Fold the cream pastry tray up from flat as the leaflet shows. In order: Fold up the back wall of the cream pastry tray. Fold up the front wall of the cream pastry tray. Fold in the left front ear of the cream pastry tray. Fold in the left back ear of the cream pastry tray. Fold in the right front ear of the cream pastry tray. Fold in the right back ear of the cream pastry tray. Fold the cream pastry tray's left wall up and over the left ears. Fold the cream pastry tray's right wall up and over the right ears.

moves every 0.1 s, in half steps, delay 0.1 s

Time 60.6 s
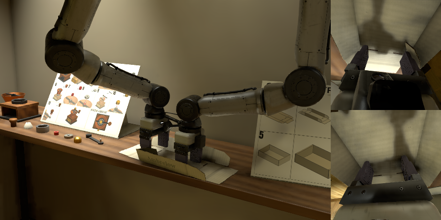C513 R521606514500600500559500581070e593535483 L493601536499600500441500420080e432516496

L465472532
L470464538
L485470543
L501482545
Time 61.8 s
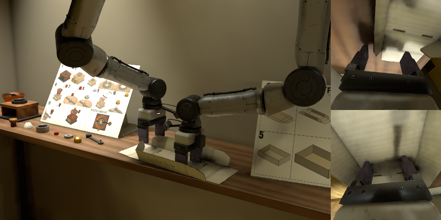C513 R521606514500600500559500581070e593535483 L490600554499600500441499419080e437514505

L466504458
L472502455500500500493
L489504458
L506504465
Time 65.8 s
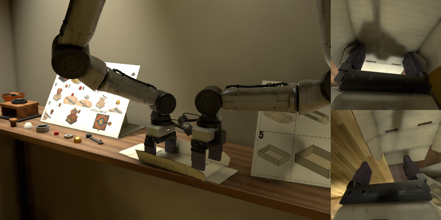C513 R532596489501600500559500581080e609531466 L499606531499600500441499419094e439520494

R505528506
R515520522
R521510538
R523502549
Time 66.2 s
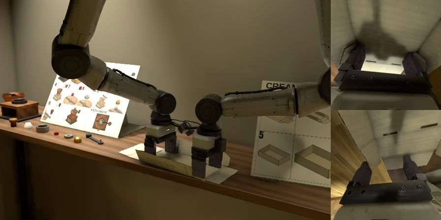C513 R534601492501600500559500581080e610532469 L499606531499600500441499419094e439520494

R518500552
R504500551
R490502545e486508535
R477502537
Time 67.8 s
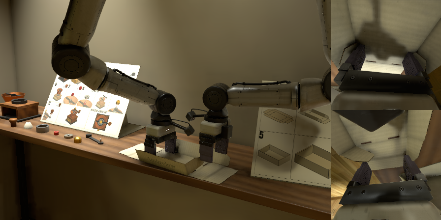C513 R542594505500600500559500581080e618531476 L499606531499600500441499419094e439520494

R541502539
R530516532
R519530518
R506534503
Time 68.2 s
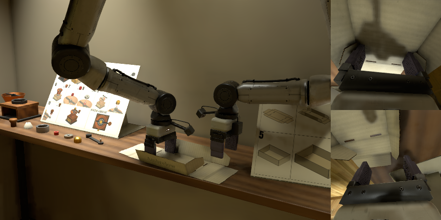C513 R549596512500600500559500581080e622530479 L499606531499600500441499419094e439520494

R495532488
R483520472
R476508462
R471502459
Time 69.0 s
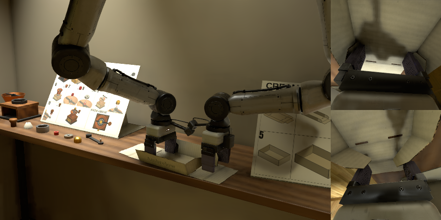C513 R539602502501600500559499580075e612532474 L499606531499600500441499419094e439520494

R464506525499500501514
R462508527500500500508
R461506528501500499520
R468506524
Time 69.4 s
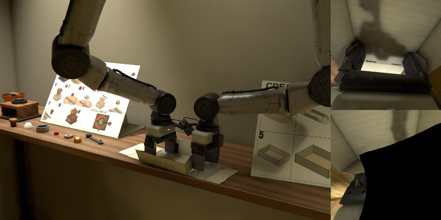C513 R531603507501600500559499580074e604534478 L499606531499600500441499419094e439520494

R475506523
R481506518
R485506514
R490506507
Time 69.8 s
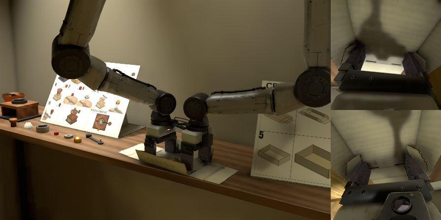C513 R526604512501600501559499580094e598535482 L499606531499600500441499419094e439520494

R496506504
R500504503
R501504501
R500502500
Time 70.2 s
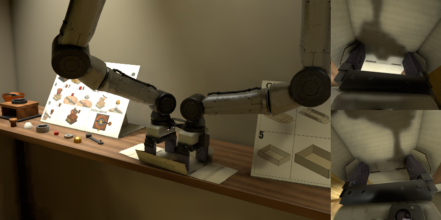C513 R524605513501600501559499580094e597535482 L499606531499600500441499419094e439520494

hold
hold
hold
hold
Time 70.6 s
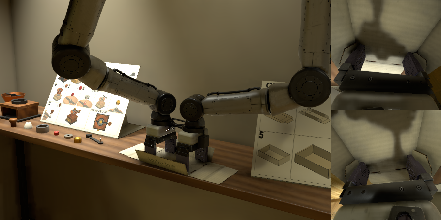C513 R524605513501600501559499580093e597535482 L499606531499600500441499419094e439520494

R513494491500500500490
R525490483500500500490
R535490473499500499477
R537490472499500499490
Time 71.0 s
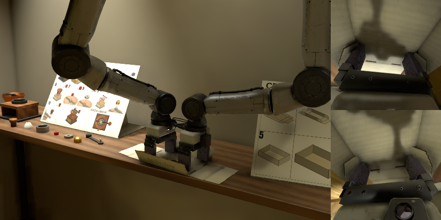C513 R527604511501600501559499580093e601535480 L499606531499600500441499419094e439520494

R539484472500500500486
R538480473500500500504e546492485
R529472481
R516466491500500500522
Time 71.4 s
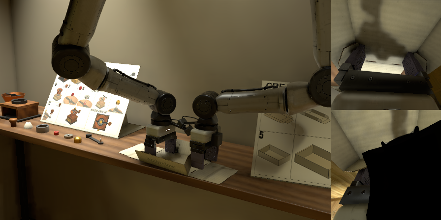C513 R534600505501600500559499581076e610533476 L499606531499600500441499419094e439520494

R504464496
R499466501
R488474511
R477486519
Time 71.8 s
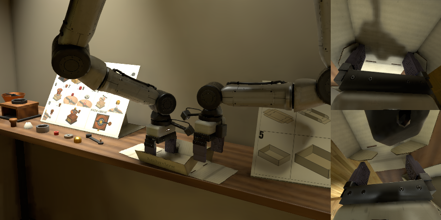C513 R535592505501600500559499580094e610533476 L499606531499600500441499419094e439520494

R478498517
R485506511500500500496 L501516499500500500495
R494512505
R497514506500500500487 L501516499499500499490
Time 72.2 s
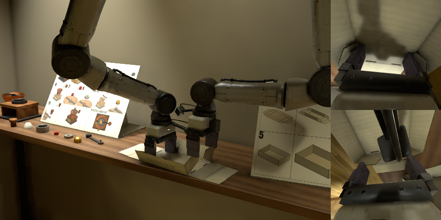C513 R530592508501600500559499580094e606534478 L499606531499600500441499419094e439520494

R500514503
R501516501500500500483
R501516501
R500514503499500499487
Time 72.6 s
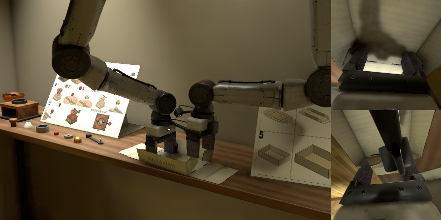C513 R529594509500600500559500580068e605534479 L499606532499600500441499419086e439520494

R500514503 L500516497500500500500
R498512504500500500492
R501512501
R501510501500500500492
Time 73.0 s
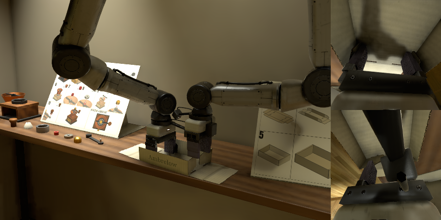C513 R528595509501600500559500580050e604534479 L499606532499600500441499419086e439520494

R503512500
hold
R501510499
R501512499
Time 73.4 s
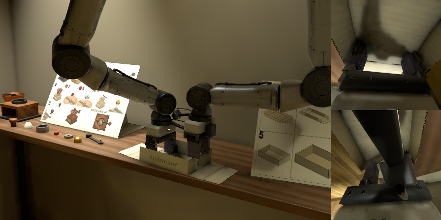C513 R528596510501600501560499580042e603534479 L499606532499600500441499419086e439520494

hold
hold
L499508499499500499493
L497500500499500499490
L493494504500500500490
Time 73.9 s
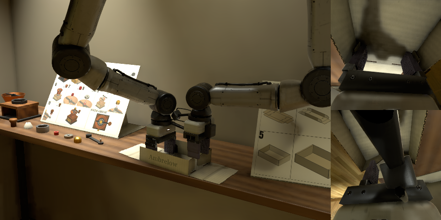C513 R528596510501600501560499580041e603534479 L499606532499600500441499420084e438520494

L487488509500500500490
L478484517500500500490
L471486521500500500473
L465488524
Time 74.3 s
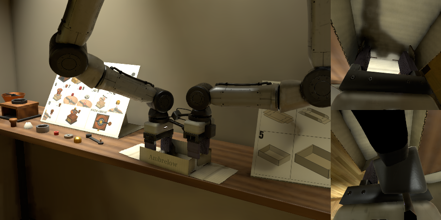C513 R528596510500600500560500580041e603534480 L496603534499600500441499420066e435518495

L462490527500500500490
L459490529500498500479
L456492529500494500471
L453492532500478500500
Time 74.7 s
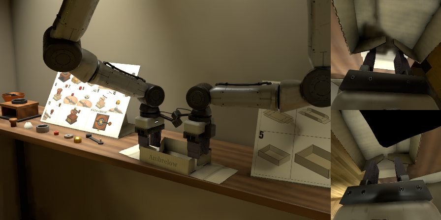C513 R528596510500600500559500580041e603534480 L487601540499600500442499419052e430515497

L458492534500458500460
L460494531500438500466
L463496528500424500500
L468498524500418500500e500506489
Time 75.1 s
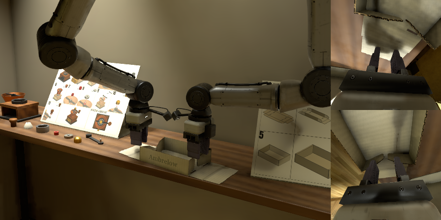C513 R528596510500600500559500580041e603534480 L478599547500600500473499404021e429514495

L474500519500418500484
L478502517500418500500
L482506513500416500500
L484506512500416500500
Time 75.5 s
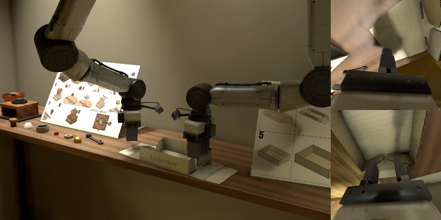C513 R528596510500600500559500580041e603534480 L473599551500600499534499406000e431517492

L486506508500420500500
L490506507501436501500
L496506504501456501500
L497502503500478500500
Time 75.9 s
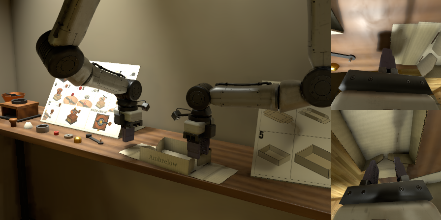C513 R528596510500600500560500580041e603534480 L470600553500600500577500436000e434520489

hold
L500500500
L500502500500500500500
hold
L501502499
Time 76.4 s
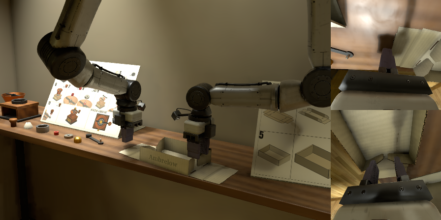C513 R528596510500600500559500580041e603534480 L470601554500600499581499441000e434520489

L501510499
L503522497
L503528497
L502528496
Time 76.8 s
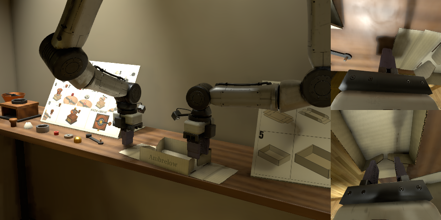C513 R528596510500600500559500580041e603534480 L470604553501600499581499441000e436521489

L502520496
L504512496
L509510495
L513510491
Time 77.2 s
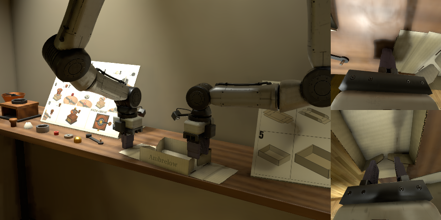C513 R528596510500600500559500580041e603534480 L470606553500600499581500441000e437521489

L516508488
L518508487
L516502488499500496500
L515496489496500493500
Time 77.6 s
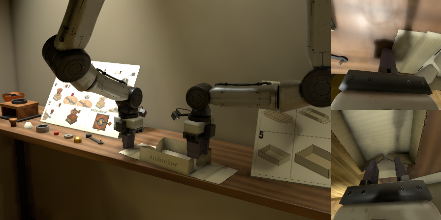C513 R528596510500600500559500581041e603534480 L471606552500600499581500441000e437522488

L515488489492500488500
L513482491487500482500
L516482488484500477500
L520484487481500474500
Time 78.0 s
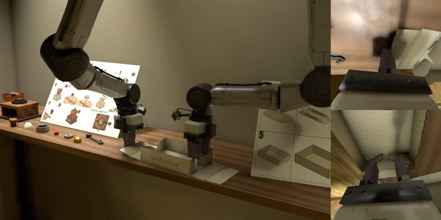C513 R528596510501600500559500580042e603534479 L472603551511599492580487442000e435521489

L523488484480502472500
L526490481480502472500
L529496479481500474500
L531504477484500477514
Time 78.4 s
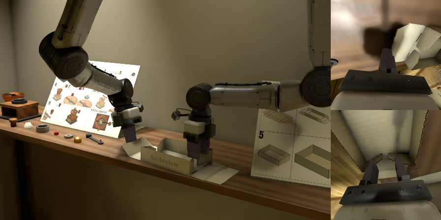C513 R528596510501600500559500580043e603534479 L475599550528594479576465444000e435520491

L532510476488500484507
L519504485495500494515
L510494491
L512486489500500500525
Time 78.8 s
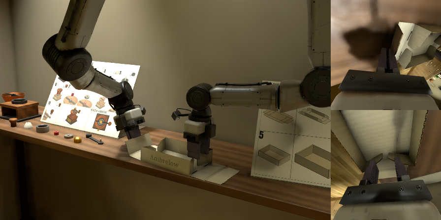C513 R528596510500600500559500580042e603534479 L479600547534590475573457446013e437521490

L515482489
L513480491500500500521
L515482489
L516486488500500500513
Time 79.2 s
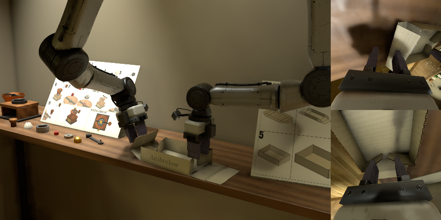C513 R528596510500600500559500580042e603534480 L482596545534591475573458446041e435521488

L522490488
L525494488
L532498490
L536500492
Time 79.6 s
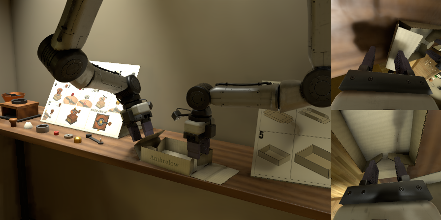C513 R528596510500600500559500580042e603534480 L487594542534591475573458446050e436522486

L539506492
L539510492500500500490
L540512493
L537510496500500500481
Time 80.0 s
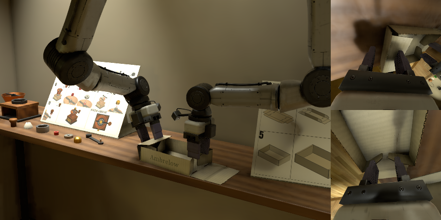C513 R528596510500600500559500580042e603534480 L495595540534590474573457446048e440524487

L527506497
L517502498
L511500498
L510500499
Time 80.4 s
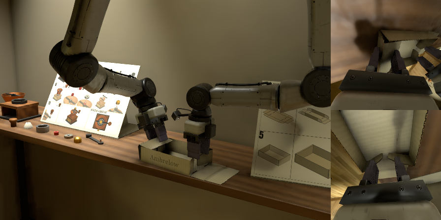C513 R528596510500600500559500580042e603534480 L499596540534591474573458446032e443525487

hold
hold
hold
L504502499511498503500
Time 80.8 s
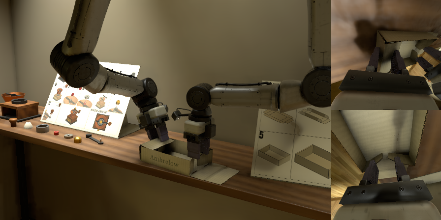C513 R528596510500600500559500580042e603534480 L499596540534590474573457446032e443525487

L507504496522498509500
L506506495529498514500e486500472
L503506494533496516500
L503508494535496511500
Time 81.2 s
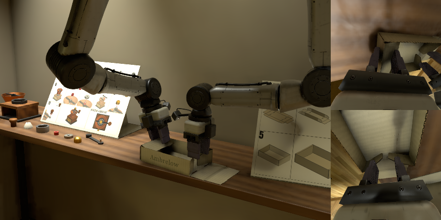C513 R528596510500600500559500580042e603534480 L500596540527596490576473442031e441525483

L502512496535496509500
L502516496535494503500
L502516496537494499494
L499516496534496493500
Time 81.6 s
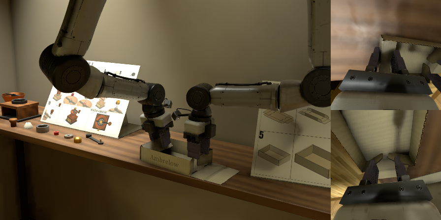C513 R528596510500600500559500580042e603534480 L501598539522595521580494440033e439526472

L497520494533498489500
L497524494532498484504
L497526494535500482500
L497528494533500483500
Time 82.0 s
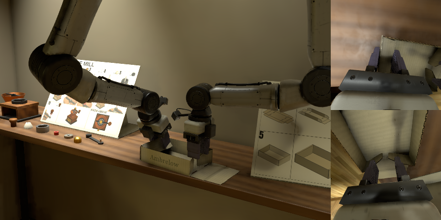C513 R528596510501600500559500580042e603534480 L500597539534584542580497440032e436525462

L496532496526498487490
L493534498516498494500
L491534502
L488536505
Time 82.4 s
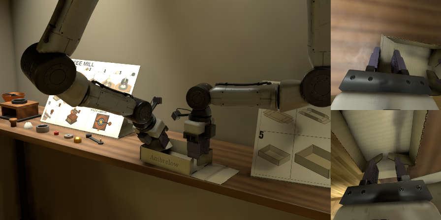C513 R528596510500600500559500580042e603534480 L500597539542574552580497440029e435525458

L487536507501498504490
L487534507500498506490
L487534507501498507490
hold
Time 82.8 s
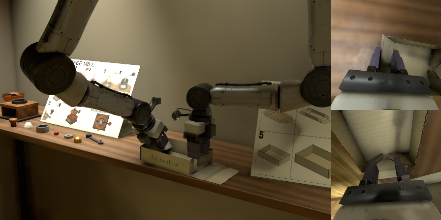C513 R528596510500600500559500580042e603534480 L500597539543574553580497439028e434524459

L487536507
L486542505
L486546505498498507500
L486554505
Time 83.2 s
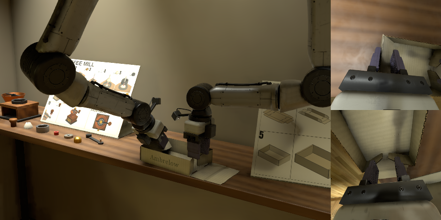C513 R528596510500600500559500580042e603534480 L500597539543573553579497439028e434524459

R500500500 L500500500500500500500
hold
hold
L503502503501500501491
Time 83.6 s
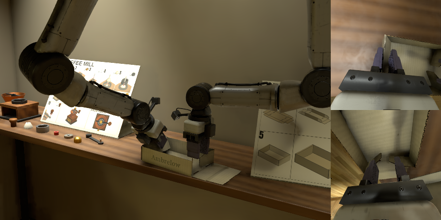C513 R528596510501600500559500580042e603535480 L500597539543573553579497439019e434525459

L501500501500500500491
L499502499500500500491
L499502499500500500514
R500504500 L500502497500498503512
